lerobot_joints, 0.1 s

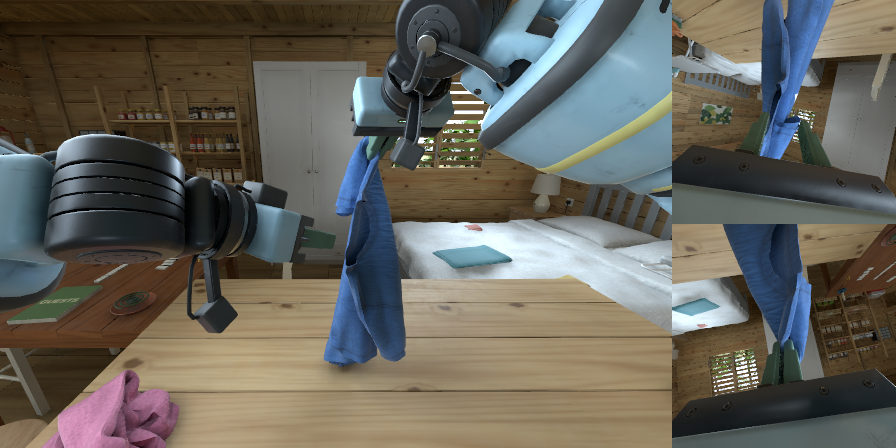R joints 144 18 -68 81 -117 87 -130, 633 -62 1315, 83 14 -53, -17 99 0, 3. L joints 149 39 -92 119 63 -52 64, 541 34 1206, 75 -53 -39, 58 82 1, 41. Torso joints 382. Base. Head 0 18. Camera 217 0 1329, 95 0 -31, 0 -100 0
{"right_j1.pos": 143.5, "right_j2.pos": 18.5, "right_j3.pos": -68.4, "right_j4.pos": 81.0, "right_j5.pos": -117.5, "right_j6.pos": 87.0, "right_j7.pos": -129.7, "right_grip.pos": 2, "left_j1.pos": 149.3, "left_j2.pos": 39.4, "left_j3.pos": -91.7, "left_j4.pos": 119.1, "left_j5.pos": 62.7, "left_j6.pos": -51.8, "left_j7.pos": 64.1, "left_grip.pos": 38, "t1.pos": 381.9, "forward.pos": 0.0, "left.pos": 0.0, "turn_left.pos": 0.0, "pan.pos": 0.1, "tilt.pos": 18.0}

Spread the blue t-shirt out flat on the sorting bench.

{"right_j1.pos": 144.0, "right_j2.pos": 17.6, "right_j3.pos": -69.7, "right_j4.pos": 80.8, "right_j5.pos": -119.2, "right_j6.pos": 88.6, "right_j7.pos": -126.6, "right_grip.pos": 0, "left_j1.pos": 144.9, "left_j2.pos": 34.2, "left_j3.pos": -93.9, "left_j4.pos": 123.3, "left_j5.pos": 48.1, "left_j6.pos": -59.2, "left_j7.pos": 79.4, "left_grip.pos": 41, "t1.pos": 385.7, "forward.pos": 0.0, "left.pos": 0.1, "turn_left.pos": 0.0, "pan.pos": 0.1, "tilt.pos": 18.0}
